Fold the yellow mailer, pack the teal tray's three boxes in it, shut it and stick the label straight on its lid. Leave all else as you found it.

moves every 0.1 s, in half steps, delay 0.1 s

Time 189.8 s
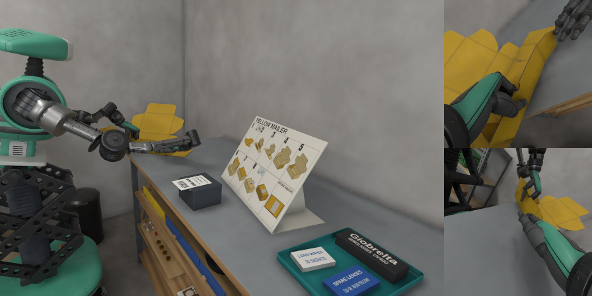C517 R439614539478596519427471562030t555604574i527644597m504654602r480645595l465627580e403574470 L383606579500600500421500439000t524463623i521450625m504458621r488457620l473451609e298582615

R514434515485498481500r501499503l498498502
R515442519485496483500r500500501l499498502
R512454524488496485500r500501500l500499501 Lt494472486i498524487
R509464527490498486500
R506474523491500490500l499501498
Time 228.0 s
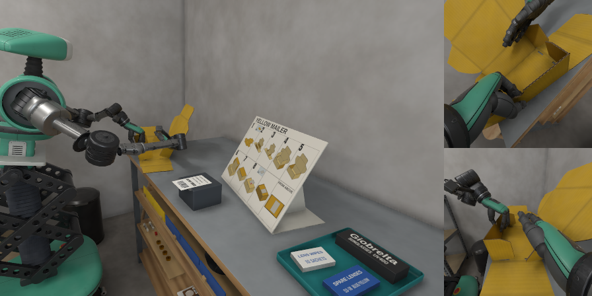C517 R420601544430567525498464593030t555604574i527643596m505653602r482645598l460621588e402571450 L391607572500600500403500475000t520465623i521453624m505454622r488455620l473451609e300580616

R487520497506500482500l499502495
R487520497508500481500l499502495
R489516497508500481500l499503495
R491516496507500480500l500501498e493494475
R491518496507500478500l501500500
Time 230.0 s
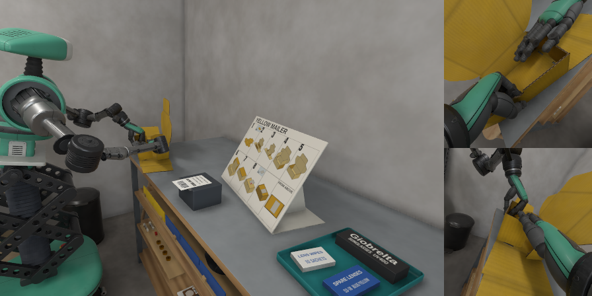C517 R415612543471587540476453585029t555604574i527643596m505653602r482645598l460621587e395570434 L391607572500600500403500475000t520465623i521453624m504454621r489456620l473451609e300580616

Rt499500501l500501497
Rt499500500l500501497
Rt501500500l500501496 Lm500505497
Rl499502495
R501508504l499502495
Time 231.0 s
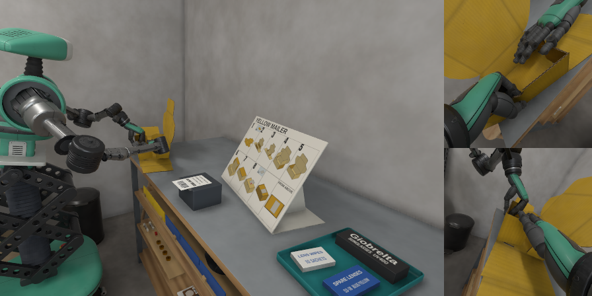C517 R415612544471587540476453585029t555605573i527643596m505653602r482645598l460624580e395571435 L391607572500600500403501475000t520465623i521453624m504454622r489456620l473451609e300580616

R499510502t499499502l500499503 Lm501504497
Rt500499502
hold
Rt501499502l500499502
Rl500499502 Lm500506497
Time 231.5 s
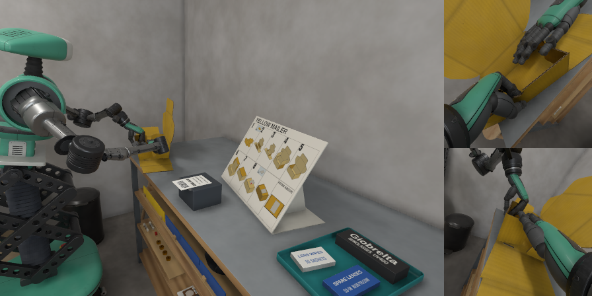C517 R415612544471587540476453585029t555604574i527643596m505653602r482645598l460624583e395571435 L391607572500600500403501475000t520465623i521453624m505454622r489456620l473451609e300580616

Rt501499502l500498503
Rt501498502l500499502 Lt501467484m501505498
Rt500499502l500498502 Lm501503499
Rt497500502l500498502
Rt496501502 L502502501500500500500t501471487i498516492m500505497
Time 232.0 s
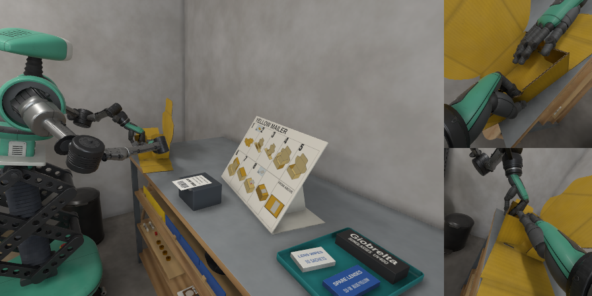C517 R414612544471587540476453585030t557603575i527643596m505653602r482645598l460623585e395571435 L391607572501600500403501475000t520465623i521453624m504454622r489456620l473451609e300580616

Rt498500502l500498502 L501506502t500487496i499507497m501502499r500501499
Rt501498501 L498514501501498502500t500501500i501500500m501500500r500500499
Rt504498501l500498503 Lt500501500i501499500m500499500r500499500l500499500
Rt503498501l500498503 L498510501t500502500i500499500m500498500r500498500l500497500
Rl500499502 L500498500t500502499i500499499m500498499r500498500l500496500
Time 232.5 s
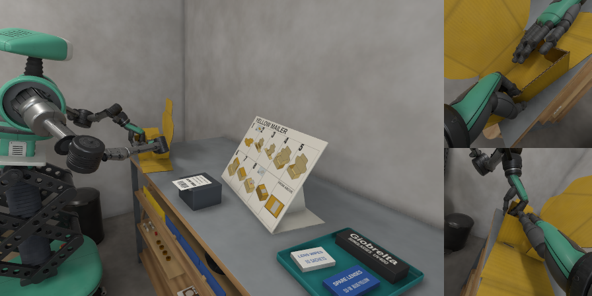C517 R415612544471587540476453585029t555604574i527643596m505653602r482645598l460622586e395571435 L391608573500600501403500475000t520466624i522451625m504452623r488454620l473451609e300580616

Rl499500500 L500486500t500504499i500496499m500495500r500495500l500495500
R499510498 L500466500500502500500t497509501i500483500m500484502r500483501l499486500
Rt500499501 L501446502t496513501i499477500m500482502r500480501l499481500
L500428508500508500500t496516501i499477501m500480502r500479501l500481500
R500510500t500500501 L499416519498514501500t497518500i499482500m500480501r500482501l500480500
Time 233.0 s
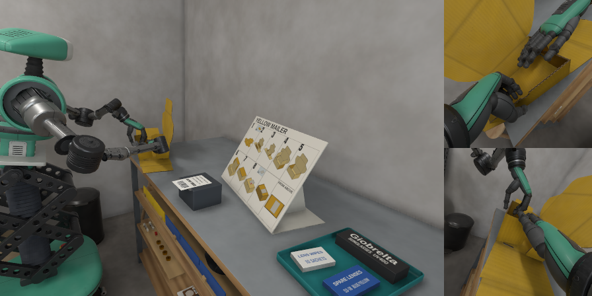C517 R415612544472587540476453585030t555604574i527643596m505653602r482645598l460623585e395571435 L390600573500600501403500476029t517478624i521431625m504435624r488436621l472433610e302578617

Rt503499501 L494426533499520502500t498518500i500484500m500481501r499480500l501482500
Rt501499501 L493444543499526502500t499518500i500483500m500480500r500483501l500480497
L492468550501530502500t500516500i500483500m500481500r500482500l500483495
L490484550500532500500t500515499i500483500m500481500r500483500l500489495
L491492552498532501500i500488499m500487500r500483499l500492496
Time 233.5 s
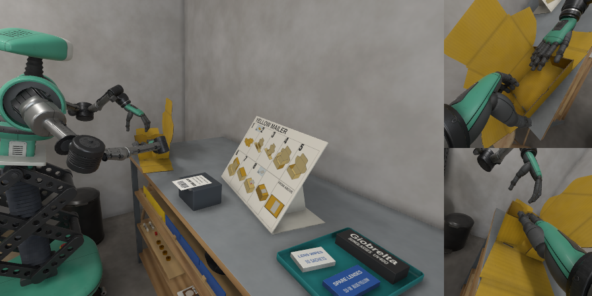C517 R415612544472587540476453585030t555604574i527643596m505653602r482645598l460623585e395571435 L388585582499600501400499498086t515505624i521404625m504404625r488407623l472403606e299571622

Rt500500501l499500500 L492494556498532501500r500490499l500493496
L490494558500534500500r500495499e463482518
L489494561500534500500m500499500
Rt500499501 L489492561500532500500
Rt501499501 L486496559498532501500
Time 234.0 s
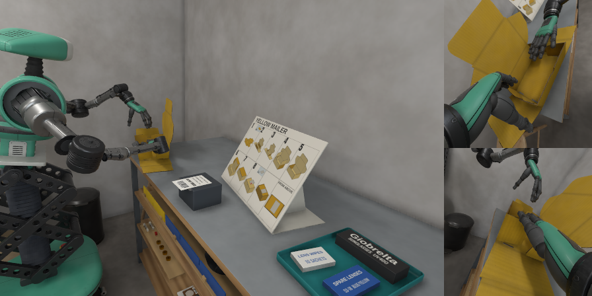C517 R415612544472587540476453585030t555604575i527643596m505653602r482645598l460624584e395571435 L385583597499600500404499528096t515512623i521394624m504394625r488393621l473398604e290567627

Rl500499501 L487498561498532501500
L489498563500534500500
L489498563500534500500
Rl500499501 L490500565500534500500
L491504570500532500500
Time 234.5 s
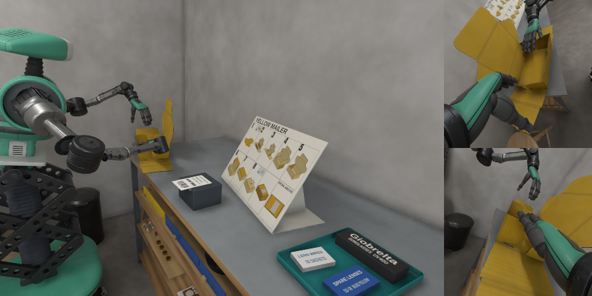C517 R415612544472587540476453585030t556604575i527643596m505653602r482645598l460623585e395571435 L382582613499600500416500555096t515512623i521394624m504394625r488393621l473398604e286565628

L491506577500532500500
Rl499499501 L493506583501534502500
L493508583501534502500
Rl499499502 L496510580502532499500
L497514575502532499500
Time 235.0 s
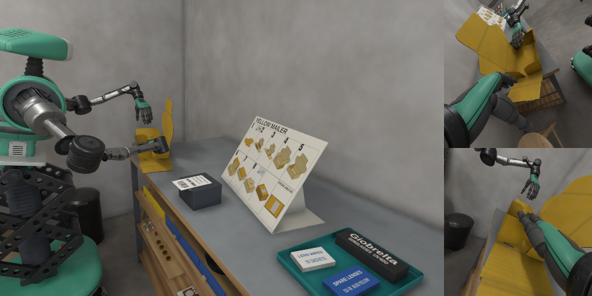C517 R415612544472587540476453585030t556604575i527643596m505653602r482645598l460623585e395571435 L379583633499600499436500577096t515512623i521394624m504394625r488393621l473398604e293562628

L498524565501532502500
Rt500499500l500497503 L497536552501532502500
Rt501500500l500496504 L500530533502522499500
Rt501500500l500497503
Rt499500500l499500499
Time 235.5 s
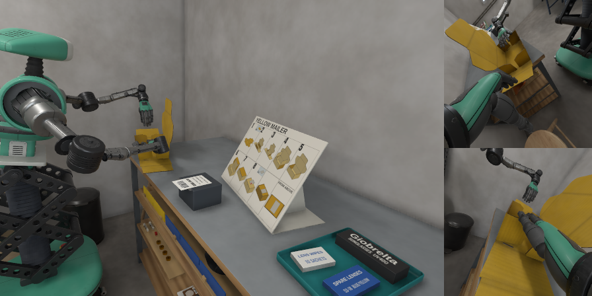C517 R415612544472587540475453585030t556604574i527643596m505653602r482645598l460621587e395571435 L378589647499600499457500590096t515512623i521394624m504394625r488393621l473398604e304557626

Rt499500501 L500500500
Rt500500501l499501498
Rt499500501l500499501
Rl500499501
R498510501 L500500500
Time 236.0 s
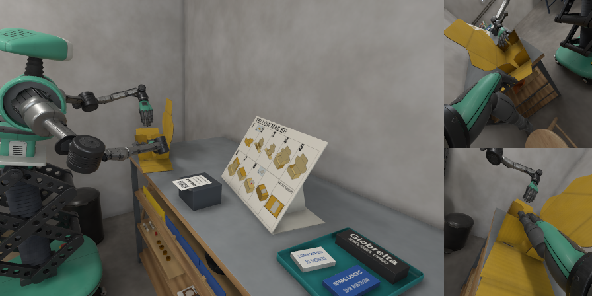C517 R415612544472587540476453585029t555604574i527643596m505653602r482645598l460622585e395571435 L378589647499600500457500590096t515512623i521394624m504394625r488393621l473398604e304556626

hold
Rt501499501 L500500500
R499508498
Rl500500501
R500510500 L500506500500502500500
L501520502500504500500
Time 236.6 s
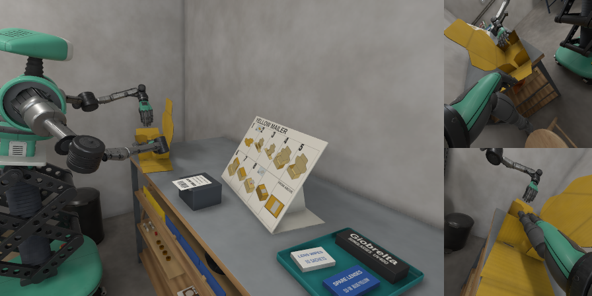C517 R415612544472587540476453585029t555604574i527643596m505653602r482645598l460622585e395571435 L378589647499600500457500590096t515512623i521394624m504394625r488393621l473398604e304557626

Rt501499501l499499501 L503534503500508500500
L503538505500508500500
L504528501500508500500
L504506493
L508486481
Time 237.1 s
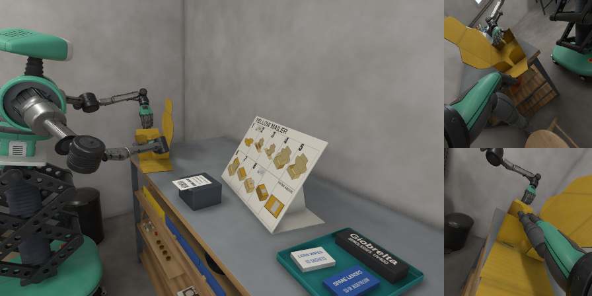C517 R415612544472587540476453585029t556604574i527643596m505653602r482645598l460623584e395571435 L378596647500600500462500592096t515512623i521394624m504396626r488393621l473398604e306558625

Rl499499502 L510478477m500496500
R499510498t501499501 L512476474m500495499
L512474474498500501500m500494499
Rl500497503 L513474472496500499500m500493499
Rl500496504 L513474472496500499500m500493499
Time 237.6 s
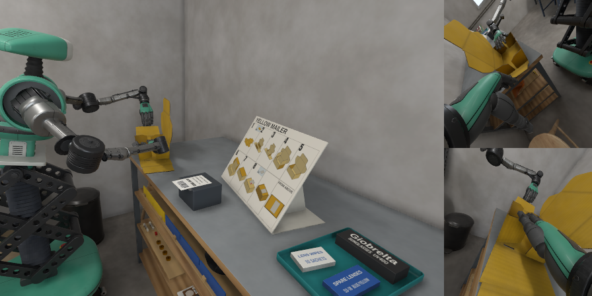C517 R415612544472587540475453585030t556604574i527643596m505653602r482645598l460624585e395571435 L380591643500600500462500593096t515512623i521395624m504397626r488394621l473398604e306558625

Rt500499501l500497503 L515476469496502499500m500493498e500494500
Rl500500499 L514480465496502499500m499493498
Rl500501498 L513480463496500501500
Rt500499501l500502498 L513482463496500501500
Rt502499501 L515484463498500499500
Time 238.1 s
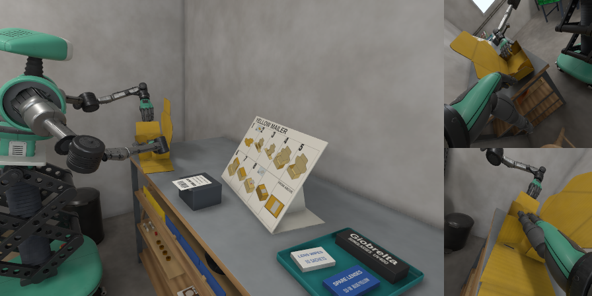C517 R415613544471587540476453585030t556604574i527643596m505653602r482645598l460622586e395571435 L383584635502600495463506593096t515512623i521395624m504391624r488393621l473398603e306557625

Rt502498501 L517488461498500499500m500500501
Rl499499501 L516490459496500499500m500501501
Rt500499502 L518492458496500501500m500503501
Rt499499502 L519494460498500501500
Rt499499502l499499501 L517494461m500503500
